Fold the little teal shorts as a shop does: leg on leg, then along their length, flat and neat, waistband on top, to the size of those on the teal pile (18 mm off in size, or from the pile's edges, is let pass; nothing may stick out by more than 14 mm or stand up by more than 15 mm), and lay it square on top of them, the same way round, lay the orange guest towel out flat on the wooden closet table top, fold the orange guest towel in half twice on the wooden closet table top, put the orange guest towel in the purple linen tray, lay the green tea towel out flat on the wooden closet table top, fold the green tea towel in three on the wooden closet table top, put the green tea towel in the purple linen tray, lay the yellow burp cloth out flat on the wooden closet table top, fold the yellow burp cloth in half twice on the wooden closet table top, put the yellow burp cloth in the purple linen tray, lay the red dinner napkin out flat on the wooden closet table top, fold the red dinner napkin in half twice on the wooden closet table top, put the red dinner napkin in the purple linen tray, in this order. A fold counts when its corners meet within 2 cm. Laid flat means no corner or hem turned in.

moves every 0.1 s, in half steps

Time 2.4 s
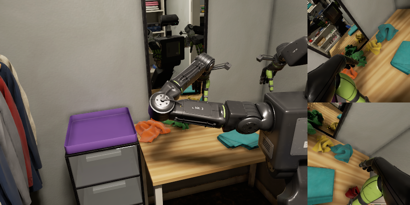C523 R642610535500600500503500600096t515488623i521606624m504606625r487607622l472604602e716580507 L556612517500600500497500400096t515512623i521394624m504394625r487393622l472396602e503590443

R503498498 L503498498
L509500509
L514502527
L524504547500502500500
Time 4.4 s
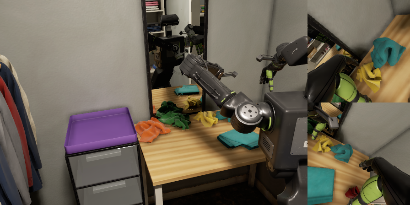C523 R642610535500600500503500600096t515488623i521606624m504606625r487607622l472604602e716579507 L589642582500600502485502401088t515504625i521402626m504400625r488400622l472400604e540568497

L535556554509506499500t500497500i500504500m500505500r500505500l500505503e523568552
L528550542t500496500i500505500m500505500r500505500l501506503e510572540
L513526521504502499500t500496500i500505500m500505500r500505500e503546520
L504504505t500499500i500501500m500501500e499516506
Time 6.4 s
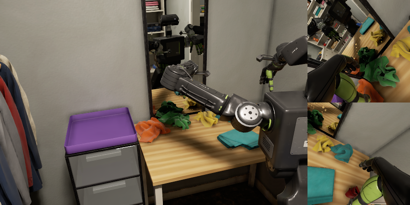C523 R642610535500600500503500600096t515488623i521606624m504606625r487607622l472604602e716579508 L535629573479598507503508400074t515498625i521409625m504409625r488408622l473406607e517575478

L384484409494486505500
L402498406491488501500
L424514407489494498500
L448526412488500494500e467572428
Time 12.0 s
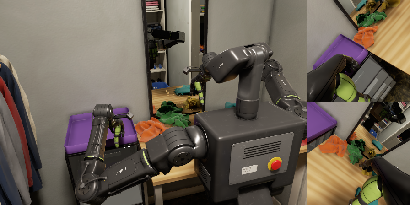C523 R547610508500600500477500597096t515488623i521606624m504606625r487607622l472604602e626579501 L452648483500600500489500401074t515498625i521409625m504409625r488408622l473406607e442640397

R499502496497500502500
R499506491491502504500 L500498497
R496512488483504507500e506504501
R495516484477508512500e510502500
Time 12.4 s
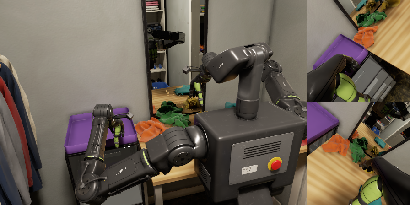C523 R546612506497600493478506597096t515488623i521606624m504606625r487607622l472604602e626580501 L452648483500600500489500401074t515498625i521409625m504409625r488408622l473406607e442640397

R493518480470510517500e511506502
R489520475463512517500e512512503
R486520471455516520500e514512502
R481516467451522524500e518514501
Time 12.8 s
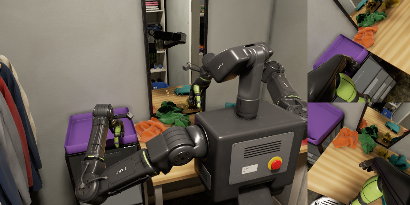C523 R542616500483593468485530594096t515488623i521606624m504606625r487607622l472604602e629582502 L452648483500600500489500401074t515498625i521409625m504409625r488408622l473406607e442640397

R480508465444526526500e518516501
R477500465436530527500e521520502
R475488469430538529500e526520501
R471476477422544529500e526520501
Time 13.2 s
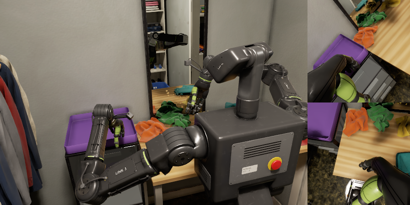C523 R535616492455564438495568573096t515488623i521606624m504606625r487607622l472604602e634586502 L452648483500600500489500401074t515498625i521409625m504409625r488408622l473406607e442640397

R470464490417548529500e527522500
R472452506412554529500e529524499
R474444526406558527500e530526498
R479436550402562525500e529524496
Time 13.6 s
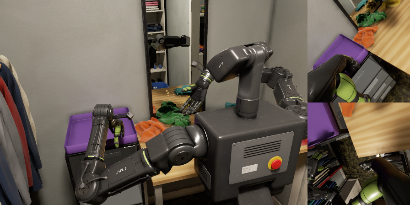C523 R527604493421508439496598518096t515488623i521606624m504606625r487607622l472604602e640591502 L452648483500600500489500401074t515498625i521409625m504409625r488408622l473406607e442640397

R487436577396564524500e531526495
R497442601393566524500e532526494
R512452625389566521500e531526492
R529468642388566523500e533526491
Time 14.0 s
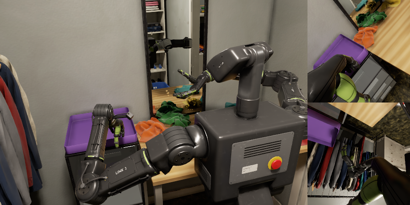C523 R525591516406465496472582449096t515488623i521606624m504606625r487607622l472604602e646595500 L452648483500600500489500401074t515498625i521409625m504409625r488408622l473406607e442640397

R548488653386566524500e535526490
R565508660387564525500e532524489
R581534659386562527500e531526488
R595552651390560529500e529522486
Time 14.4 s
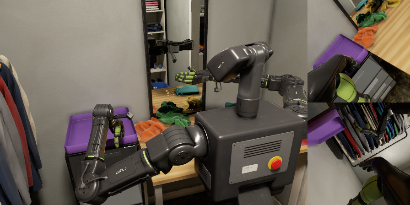C523 R538593553428478565431516429096t515488623i521606624m504606625r487607622l472604602e653600498 L452648483500600500489500401074t515498625i521409625m504409625r488408622l473406607e442640397

R605570636392560529500
R615584619398558530500
R616592598405556532500
R617600578409554532500
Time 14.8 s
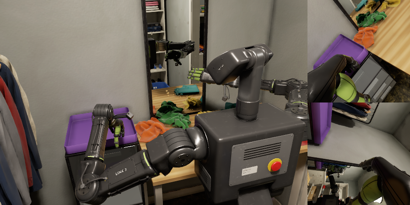C523 R563612581462528588413457476096t515488623i521606624m504606625r487607622l472604602e659605495 L452647483500600500489500401074t515498625i521409625m504409625r488408622l473406607e442641397

R611600557416550531500
R604596540425548530500
R594592523433544527500e518516487
R585584512439540525500e516514488
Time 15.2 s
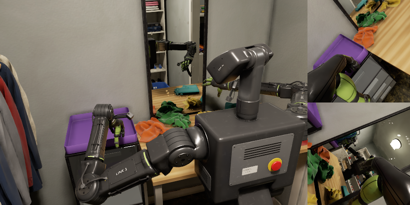C523 R586636590479569569427442536096t515488623i521606624m504606625r487607622l472604602e664607492 L452648483500600500489500401074t515498625i521409625m504409625r488408622l473406607e442641397

R574572503448536523500e515510489
R564566496454534519500
R552548494463528517500
R540536493471522514500
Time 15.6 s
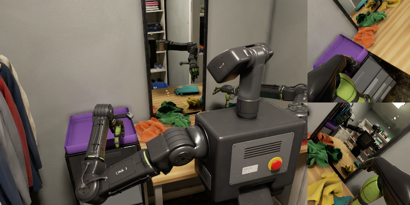C523 R600651589481587546449451571096t515488623i521606624m504606625r487607622l472604602e667609490 L452648483500600500489500401074t515498625i521409625m504409625r488408622l473406607e442641397

R529528492477516509500
R517518493486510505500
R509508496494504502500
hold
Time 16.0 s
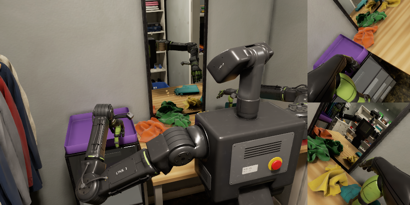C523 R604656588480591537457458580096t515488623i521606624m504606625r487607622l472604602e667610489 L452648483500600500489500401074t515498625i521409625m504409625r488408622l473406607e442641397

hold
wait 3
R500496497
R500494497
hold
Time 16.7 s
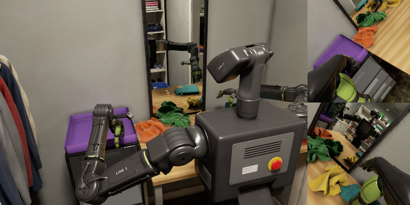C523 R604655588480591537457458580096t515488623i521606624m504606625r487607622l472604602e667610489 L452648483500600500489500401074t515498625i521409625m504409625r488408622l473406607e442641397

hold
hold
R501508502500506500500t500503501i500498501m500499500r500498500l500498501
R501518509501514502500t500510503i500495502m500497501r500494500l500496502
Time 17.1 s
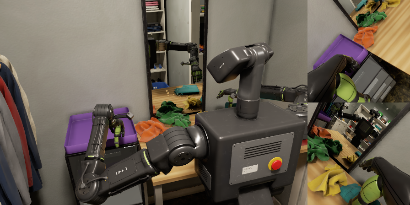C523 R604656588481591538460458581096t515489624i521605625m504606625r487605622l472603603e667610489 L452647483500600500489500401074t515498625i521409625m504409625r488408622l473406607e442640397

R502532516501520502500t500505501i500496501m500495500r500495500l500497502
R503538520503526500500t500505501i500495501m500490500r500495500l500494503
R502542523503528500500t500502499i500493499m500491499r500495500
R503542525503528500500t500509500i500495499m500492500r500490500l501493503
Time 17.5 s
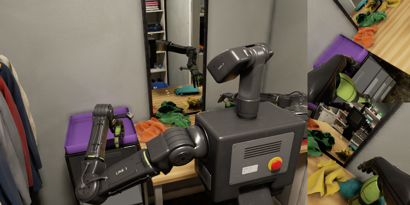C523 R605665593488590542476457587083t515497625i521594627m504595625r488598622l472597606e663619491 L452648483500600500489500401074t515498625i521409625m504409625r488408622l473406607e442641397

R506542525503528500500i500495498m500495500r500495500l501494503
R506540525503528500500t500508500i500492499m500490500r500491500l500491503
R505542524503528500500t500503500i500496500m500495500r500495500l500493502e453534514
R504542522503528500500t500508500i500495500m500495500r500495500l500495500e451530514
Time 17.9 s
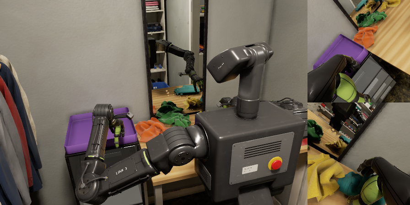C523 R606675599497590544495456589067t515505625i521587625m504587625r488588622l473584611e654627494 L452647483500600500489500401074t515498625i521409625m504409625r488408622l473406607e442640397

R501534519503522500500t500503500i500495500m500495500r500495500l500500499
R502524513502516499500r500495500l499502498
R504510505502510499500t500502500r500495500
hold
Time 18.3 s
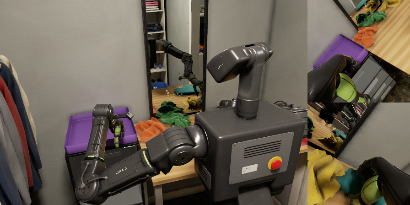C523 R606679602501589545504455589058t515509625i521582625m504583625r488583622l473584609e647631496 L452648483500600500489500401074t515498625i521409625m504409625r488408622l473406607e442640397

Rt500499500r500498500l500499499
R502498499t500505500i500495500m500497500r500494500l500493500
Rt500502500i500499500m500499500r500501500l500500501
Rt500506500i500497500m500498500r500496500l500496500
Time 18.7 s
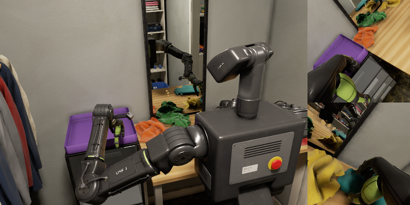C523 R606679602502589546504454589053t515513625i521580625m504581625r488580622l472582610e647632496 L452648483500600500489500401074t515498625i521409625m504409625r488408622l473406607e442640397

Rt500499500i500502500m500501500r500503500l500501500
Rl500502500
hold
hold
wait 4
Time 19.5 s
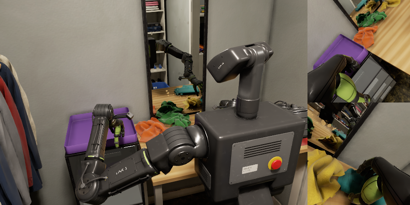C523 R606679602501589546504454589055t515512625i521581625m504582625r488582622l472584610e647631496 L452648483500600500489500401074t515498625i521409625m504409625r488408622l473406607e442640397

R500504500
R500512503
R499520506497500500500
R500526507
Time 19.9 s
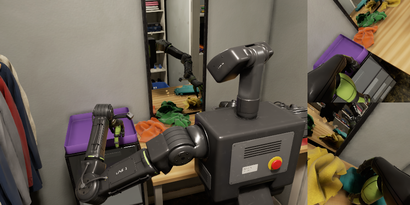C523 R606683603502590544504456589055t515512625i521581625m504582625r488582622l472584610e645633496 L452648483500600500489500401074t515498625i521409625m504409625r488408622l473406607e442640397

R500528507497500500500
R500528507
R502522506498500501500
R501516504498500501500
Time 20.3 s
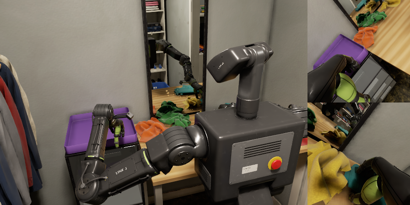C523 R606688605501590543504457590054t515512625i521581625m504582625r488582622l472584610e640635497 L452648483500600500489500401074t515498625i521409625m504409625r488408622l473406607e442640397

hold
R503506500
hold
Rt501499499
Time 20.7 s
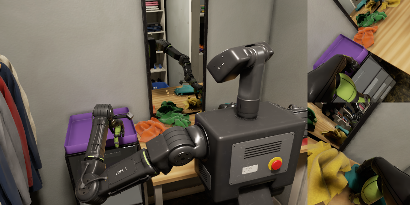C523 R606688605501591542504458590054t515512625i521581625m504582625r488582622l472584610e639635497 L452648483500600500489500401074t515498625i521409625m504409625r488408622l473406607e442640397

R503506500500500500500t501501500r500496500l500496500
Rt501506500i500497500m500499500r500494500l500494500
R503508500t501512499i500494499m500497499
R503508500500500500500t502522497i500488499m500493499r500497500l500497500
